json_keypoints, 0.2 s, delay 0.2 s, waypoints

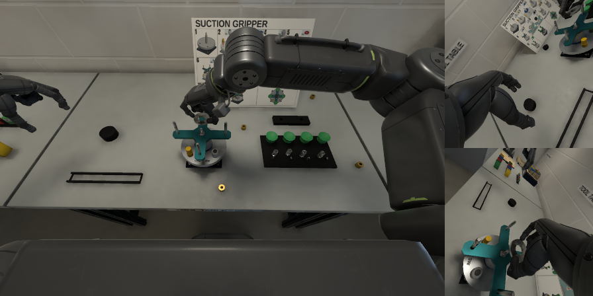R 416 58 171, 1 0 -100, 42 91 0, 23, tips 13 15 91, 14 63 92, 5 38 52, -8 36 47, -18 35 43. L 382 397 222, 0 0 -100, -91 42 0, 64, tips 12 -1 105, 20 -78 105, 5 -78 105, -9 -34 56, -18 -33 50. Base. Head 0 57. Camera 123 1 493, 54 0 -84, 0 -100 0
{"right": {"points": [415.7, 57.5, 290.8, 407.5, 38.2, 170.7, 425.5, 77.0, 170.9], "thumb": [12.7, 15.1, 90.7], "index": [13.7, 63.0, 91.7], "middle": [5.4, 38.0, 52.3], "ring": [-8.1, 36.1, 46.9], "little": [-18.3, 35.2, 43.0]}, "left": {"points": [382.4, 396.5, 342.4, 344.0, 414.5, 222.5, 420.2, 378.9, 222.3], "thumb": [12.4, -1.2, 104.6], "index": [19.5, -77.9, 105.3], "middle": [4.9, -77.8, 105.4], "ring": [-8.6, -34.1, 55.5], "little": [-18.0, -32.6, 49.9]}, "base": [0.0, 0.0, 0.000], "head": [0.001, 0.999]}

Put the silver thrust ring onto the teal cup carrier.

{"right": {"points": [413.9, 61.2, 291.5, 408.9, 48.1, 171.4, 420.8, 73.7, 171.5], "thumb": [12.9, 23.0, 88.7], "index": [14.8, 55.0, 89.3], "middle": [5.4, 38.0, 53.1], "ring": [-8.2, 36.2, 46.6], "little": [-18.1, 35.2, 43.1]}, "left": {"points": [380.5, 400.3, 341.6, 342.0, 418.1, 221.7, 418.6, 382.4, 221.6], "thumb": [12.4, -0.8, 104.6], "index": [19.5, -78.3, 105.3], "middle": [4.9, -77.6, 105.4], "ring": [-8.6, -34.1, 55.6], "little": [-17.8, -32.5, 49.9]}, "head": [-0.007, 0.996]}
